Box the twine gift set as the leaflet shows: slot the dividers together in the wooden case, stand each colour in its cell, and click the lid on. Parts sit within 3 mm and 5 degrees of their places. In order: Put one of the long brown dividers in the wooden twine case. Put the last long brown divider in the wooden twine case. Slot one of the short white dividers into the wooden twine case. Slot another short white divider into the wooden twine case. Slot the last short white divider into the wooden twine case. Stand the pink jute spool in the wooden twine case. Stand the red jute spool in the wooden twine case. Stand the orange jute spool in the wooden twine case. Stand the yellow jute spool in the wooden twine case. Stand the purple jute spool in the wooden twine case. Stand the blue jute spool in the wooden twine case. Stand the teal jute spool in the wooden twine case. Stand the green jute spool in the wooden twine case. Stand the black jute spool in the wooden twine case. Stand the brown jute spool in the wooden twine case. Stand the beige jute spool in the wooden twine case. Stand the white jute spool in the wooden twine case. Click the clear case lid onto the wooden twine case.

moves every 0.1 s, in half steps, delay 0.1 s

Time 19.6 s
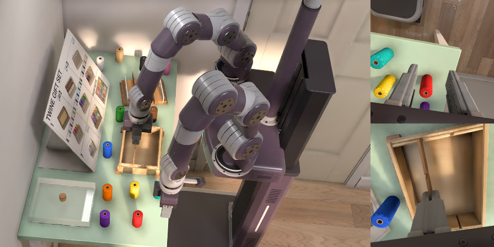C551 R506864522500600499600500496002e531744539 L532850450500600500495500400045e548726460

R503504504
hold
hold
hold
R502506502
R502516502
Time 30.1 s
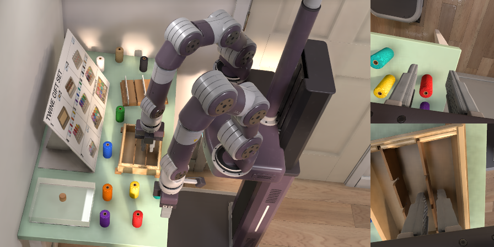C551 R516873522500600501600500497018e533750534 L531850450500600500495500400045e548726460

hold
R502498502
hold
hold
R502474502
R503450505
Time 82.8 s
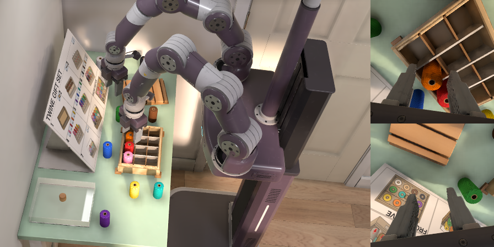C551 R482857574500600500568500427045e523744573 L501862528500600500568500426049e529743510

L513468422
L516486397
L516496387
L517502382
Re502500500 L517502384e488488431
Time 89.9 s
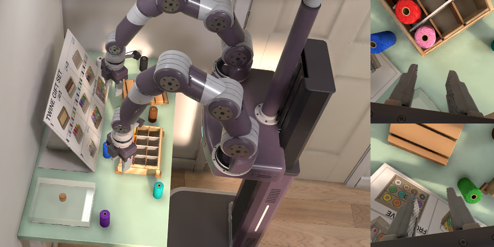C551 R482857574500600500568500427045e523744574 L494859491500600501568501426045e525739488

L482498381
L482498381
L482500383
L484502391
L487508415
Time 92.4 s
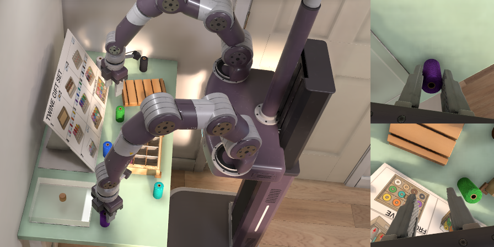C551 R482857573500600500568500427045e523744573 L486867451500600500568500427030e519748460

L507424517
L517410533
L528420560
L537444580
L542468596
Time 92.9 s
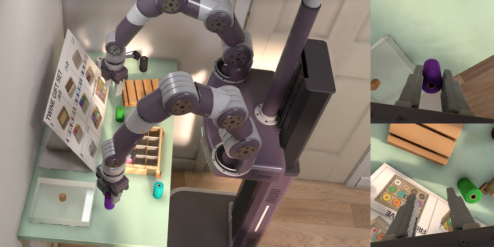C551 R482857573500600500568500427045e523744573 L490849459499600499568500427030e528735466

L545486601
L547496603
L548500605
L548500605
L548500605
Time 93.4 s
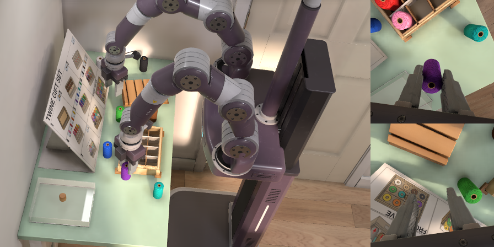C551 R482857574500600500568500427045e523744573 L503847488500600499568499427030e537728484

L545502599
L542506587504500499500
L529512562
L517516535
L509512514
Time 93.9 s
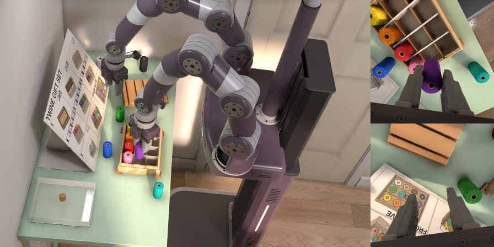C551 R482857574500600500568500427045e523744573 L511849505500600499568500427030e540728494

hold
hold
hold
Re502500500 L502510500e485504507
Re494498499 L502524500e487504507
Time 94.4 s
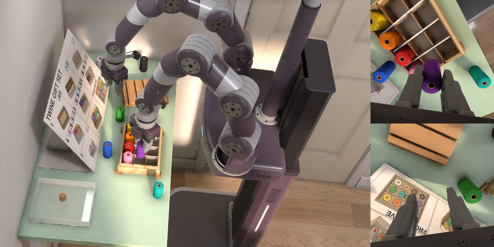C551 R482857574500600500568500427045e523744573 L511850507500600500568500427030e538729495

L502544500
L500558500
L500560500
L502552500
L502536500
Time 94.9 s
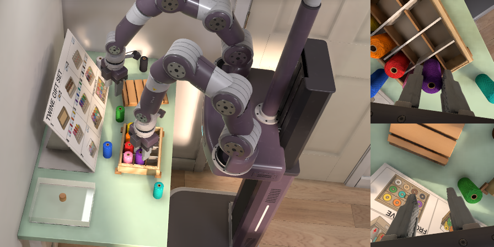C551 R482857574500600500568500427045e522744573 L511864507501600500568500427030e530740499

L502522500500500502515
L502508500500500502514
hold
hold
hold
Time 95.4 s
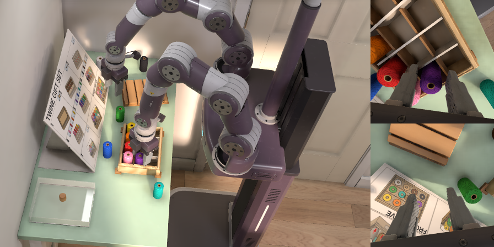C551 R482857574500600500568500427045e522744573 L511867507500600500568500427044e528742500

hold
L502476500
L498454500500500500505
L481444506
L460450514
L431472524500500498497
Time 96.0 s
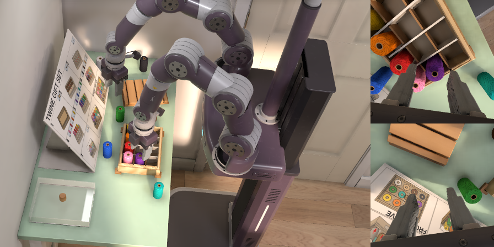C551 R482857574500600500568500427045e522744573 L507857508499600500568501427049e532735498

L413496532
L407512535500500500500
L413516532
L433516524
L458514517
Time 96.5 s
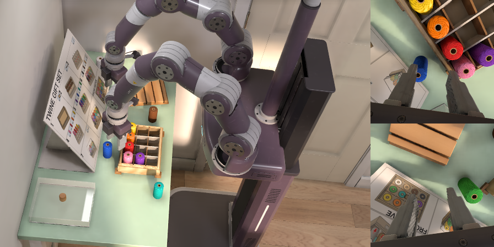C551 R482857574500600500568500427045e522744573 L485860516501600500568499427046e522745501

L481508508
hold
hold
L502500500
L502502500
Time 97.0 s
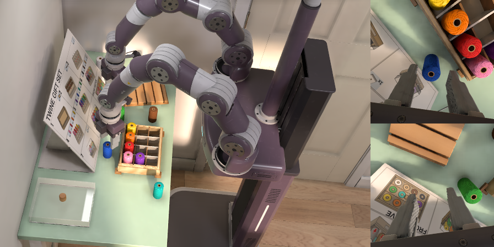C551 R482857574500600500568500427045e522744573 L483861517500600500568500427046e521747502

L502516498
L502530498
L500536498
L500532500
L502518500
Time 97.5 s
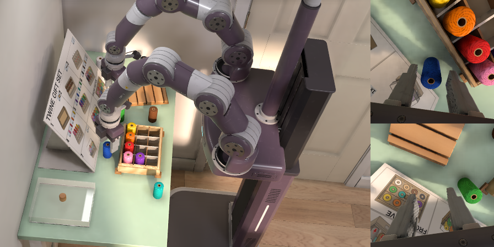C551 R482857574500600500568500427045e522744573 L482868517500600500568500427046e518752503

hold
hold
L502498500500500500460
L502500500500500500460
L502498500500500500460
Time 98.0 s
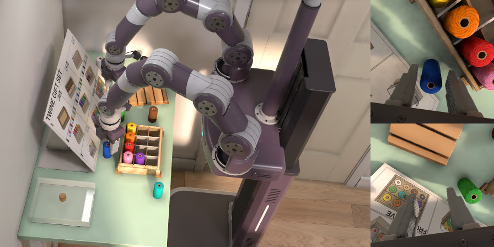C551 R482857574500600500568500427045e522744573 L483869517500600500568500427031e518752503

L502498500500500500490
L502494500500500500490
L502472500500500500490
L506444499
L520418498
L541406500
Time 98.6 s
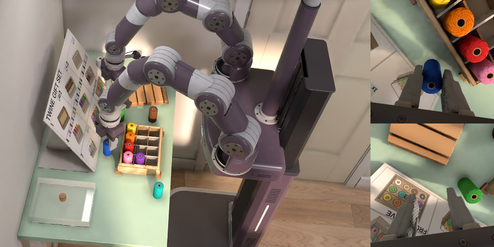C551 R482857574500600500568500427045e522744573 L483861517500600500568500427030e522745501

L569420500
L594448501
L606476501
L604496499
L575510499
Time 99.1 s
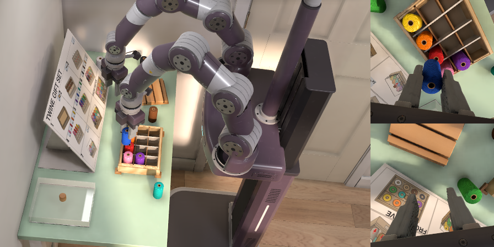C551 R482857574500600500568500427045e522744574 L504847517499600500568501427030e539730500

L543516499
L520514500
hold
hold
hold
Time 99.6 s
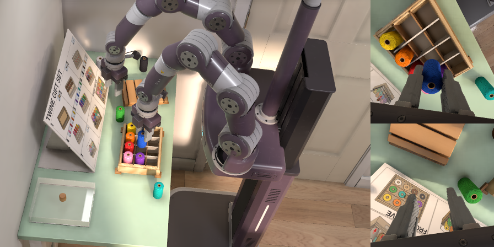C551 R482857574500600500568500427045e522744573 L512850517500600500568500427030e540731501

hold
L500510498
L500524498
L500544498
L500558498
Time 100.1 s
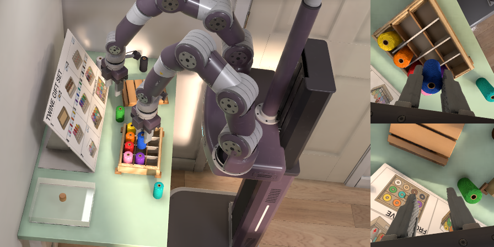C551 R482857574500600500568500427045e522744573 L512853517501600500568499427030e537734503

L502560500
L502552500
L502536500
L502522500500500502514
L502508500
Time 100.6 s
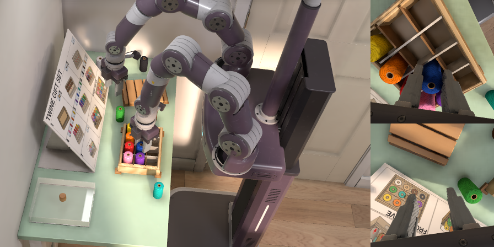C551 R482857574500600500568500427045e522744573 L511867517501600500568499427030e530743506

hold
hold
hold
hold
L502478498
L503458495500498500504
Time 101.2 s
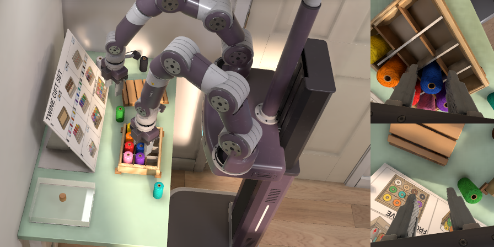C551 R482857574500600500568500427045e522744573 L511867517500600500568500427044e530743506

L507456486502490500500
L514470471500480500500
L525482442500474500500
L536490417500472500500
L543496401500470500500
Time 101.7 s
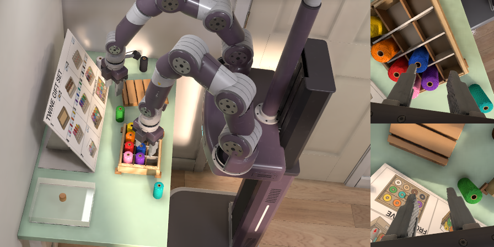C551 R482857574500600500568500427045e522744573 L515859508500600500578500437048e535736500

L547500399498468500503
L543502401498468500500
Re498500500 L541504408500470498494e519500435
Re496500501 L531506430500472498500e528508445
L521508453500474500500
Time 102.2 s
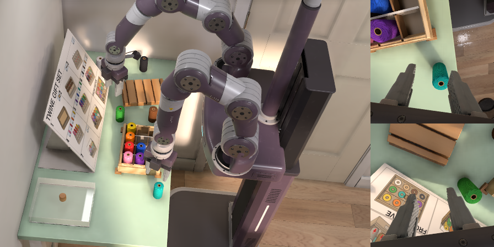C551 R482857574500600500568500427045e522744574 L526860484500600501592500461045e537733484

Re496500501 L513506475498482500500e507508482
L504504491
hold
hold
hold
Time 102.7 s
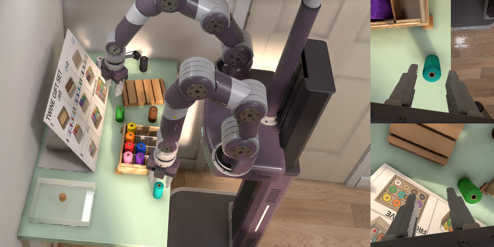C551 R482857574500600500568500427045e522744574 L527861480500600500596500471045e540735479

hold
L502514498
L504530497
L504536497
L502532498
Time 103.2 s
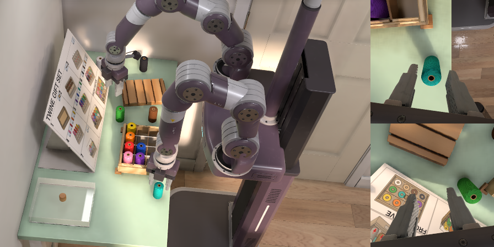C551 R482857574500600500568500427045e522743574 L528866480500600500596500471045e536739479

L500518500
Le512508500
Le516502501
L502498500500500500460
L502500500500500500460
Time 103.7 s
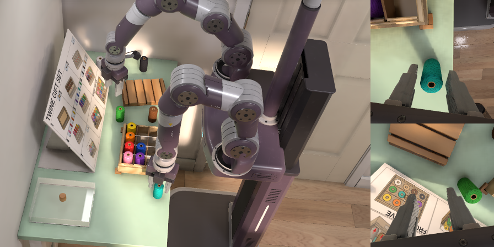C551 R482857574500600500568500427045e522743574 L527868480500600500596500471040e535742479

L502500500500500500460
hold
Re498500500 L502494500e512498500
Re496500501 L502474500500502500500e514478499
Re504504499 L501450504500506500500e505452503
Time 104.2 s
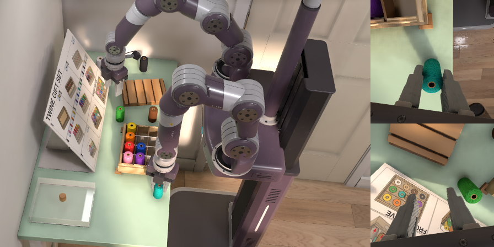C551 R482857574500600500568500427045e522743574 L527868479500600500596500470030e536741479

L497428517500514500500
L492418530500522500500
L484424554500528500500
L477442580500530498500
L469466600502530498500
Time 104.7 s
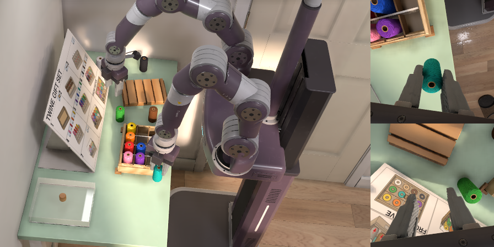C551 R482857573500600500568500427045e522744573 L525850487499600499589500455030e546727483

L467484609502528500500
L467494611504524499500
L467498611504522499500
L470502606504520499500
L471504598502520502500
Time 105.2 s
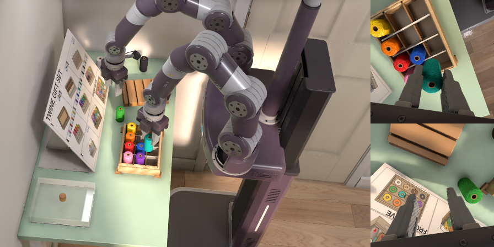C551 R482857574500600500568500427045e522744573 L515847517500600499576499435030e544729500

L480510571502518502500
L488516543502516502500
L496512519
L499504506502504500500
hold
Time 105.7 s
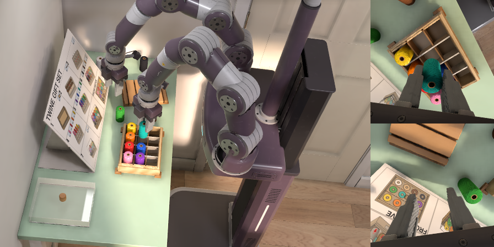C551 R482857574500600500568500427045e522744573 L512850528500600500569500427030e541732506

hold
L502510498
L501526496
L499544496
L500558498
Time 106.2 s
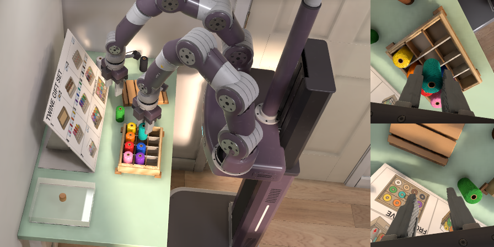C551 R482857574500600500568500427045e522744573 L512854527500600500568500427030e540734507

L502560500
L504552499
L502536500
L502522498500500502515
L502508498500500502514
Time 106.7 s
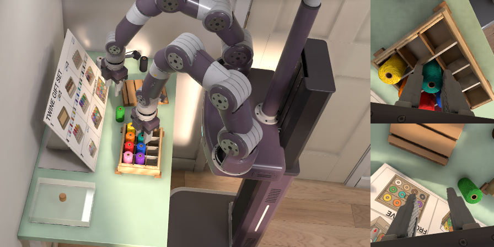C551 R482857574500600500568500427045e522744573 L512867527500600500568500427031e533744511

hold
hold
L502498500
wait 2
R513498481 L502472500500500500496
R525498460 L496450493
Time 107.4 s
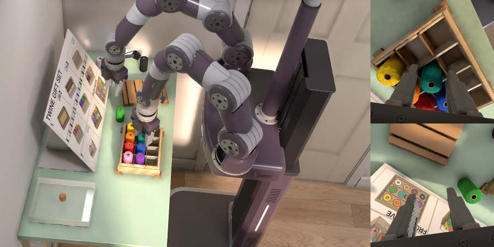C551 R482857573500600500568500427045e523743573 L512867527500600500568500427040e534743511

R537498441 L470450465498496502500
R543502432 L440470435496492503500
R535508442 L422486418495490503500
R523510461 L417494413495490503500
R513506481 L417498413495490505500
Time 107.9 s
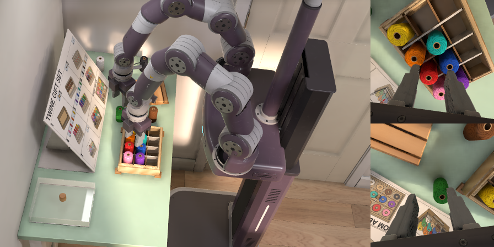C551 R490858560500600501568501427045e525742564 L499858514498600498572500431040e529740500

L417498413495490505500
R504498499 L419498412493490506500
L421498412493490506500
L419498412493490506500
L417498413493490506500
